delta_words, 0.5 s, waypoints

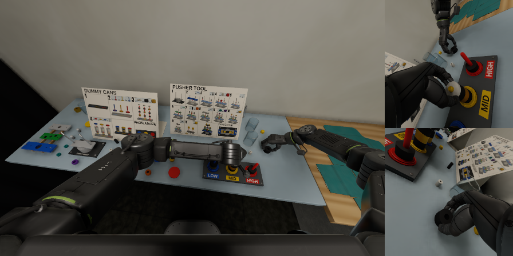R 425 631 374, 0 100 0, -89 0 46, 31, tips 13 15 104, 20 59 105, 5 58 105, -8 34 51, -17 33 46. L 201 555 261, 0 100 0, -74 0 -68, 31, tips 13 -16 104, 20 -59 105, 5 -60 105, -8 -35 47, -18 -35 43. Base. Head 0 50. Camera 652, 0 77 64, 100 0 0

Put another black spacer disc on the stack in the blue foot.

R up 6 tipaway 0 close 15t501516497i499492498m500492497r500501497l500501498 L left 2 tipaway 0 close 14t501493499i499504499m500504499r500500500l501501501 B500500500
